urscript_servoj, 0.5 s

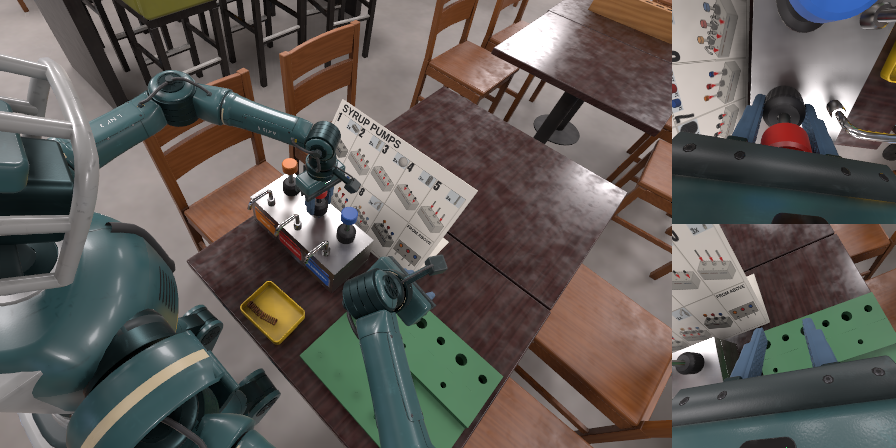R joints 92 78 -87 132 -128 75 -111, 468 -321 241, 69 -13 -71, -18 -98 0, 44. L joints 95 7 -100 69 -82 83 147, 520 -3 146, 0 1 -100, -100 8 0, 44. Torso joints 339. Base. Camera 122 -376 850, 45 35 -82, 69 -72 7
servoj([1.6093, 1.3550, -1.5178, 2.3106, -2.2268, 1.3163, -1.9339]) # right
rq_move(153) # right
servoj([1.6550, 0.1216, -1.7419, 1.2045, -1.4363, 1.4573, 2.5614]) # left
rq_move(153) # left
set_torso([0.339])
set_base([0.000, 0.000, 0.0000])

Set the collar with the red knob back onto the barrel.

servoj([1.6103, 1.3541, -1.5172, 2.3098, -2.2259, 1.3173, -1.9345]) # right
servoj([1.6413, 0.1330, -1.7254, 1.2142, -1.4537, 1.4615, 2.0901]) # left
rq_move(177) # left
set_base([0.000, 0.000, 0.0001])
